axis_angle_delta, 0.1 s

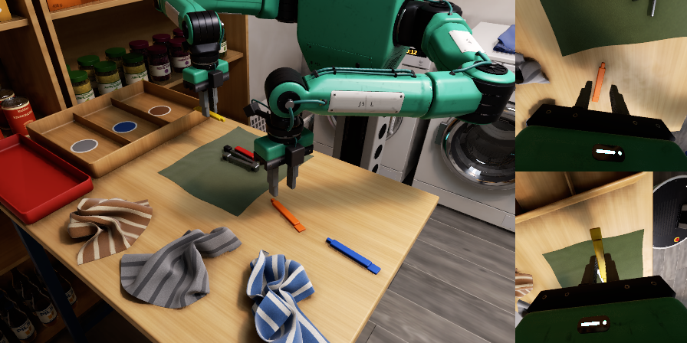R 599 -102 105, 0 -1 -100, -100 3 0, 15. L 690 212 66, -1 0 -100, -96 27 1, 35. Base. Camera 1194 588 551, -61 -54 -58, -66 75 -1

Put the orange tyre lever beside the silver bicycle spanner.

right position: -0.4 4.2 -0.7; rotation: 0.13 -0.16 0.98 2.3; gripper: 1.3
left position: 0.3 1.4 -1.2; rotation: 0.28 -0.29 -0.91 1.2; gripper: 3.9
base: 0.0 0.0 0.0
